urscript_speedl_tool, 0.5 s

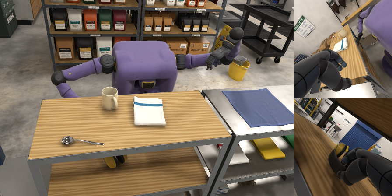R -175 1066 970, 25 91 -33, 54 -41 -73, 4, tips 17 31 104, 26 50 107, 7 50 107. L 419 562 1129, 0 100 0, 84 0 54, 32, tips 17 -16 106, 26 -64 107, 7 -64 107. Camera 1743, 5 59 81, 100 -8 0

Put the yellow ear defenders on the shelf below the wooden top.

speedl(in_tool([0.011, -0.008, 0.051, 0.03, 0.01, 0.00]), a=5) # right
rq_move(255) # right
set_thumb([-0.001, 0.002, -0.001]) # right
set_index([0.000, 0.000, -0.003]) # right
set_middle([0.000, -0.003, -0.003]) # right
speedl(in_tool([0.000, 0.000, 0.000, 0.00, 0.00, 0.00]), a=5) # left
rq_move(156) # left
set_thumb([0.000, 0.000, 0.000]) # left
set_index([0.000, 0.000, 0.000]) # left
set_middle([0.000, 0.000, 0.000]) # left
